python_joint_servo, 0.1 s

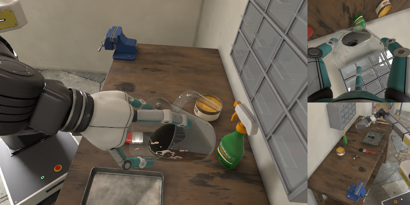R joints -3 177 169 51 -71 -106, 904 228 301, 28 75 -60, -29 66 69, 110, tips 0 -62 147, 55 33 147, -54 32 147. Torso joints 849. Camera 1071 55 604, -53 50 -69, 66 75 4
arm.servo_j([-0.054, 0.177, 0.169, 0.889, -1.245, -1.846])
arm.gripper.move(0.110)
arm.move_thumb(0.000, -0.062, 0.147)
arm.move_index(0.055, 0.033, 0.147)
arm.move_middle(-0.054, 0.032, 0.147)
torso.move(0.849)

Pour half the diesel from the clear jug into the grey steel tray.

arm.servo_j([-0.052, 0.177, 0.169, 0.898, -1.245, -1.851])
arm.gripper.move(0.095)
arm.move_thumb(0.000, -0.036, 0.145)
arm.move_index(0.016, 0.012, 0.141)
arm.move_middle(-0.015, 0.013, 0.141)
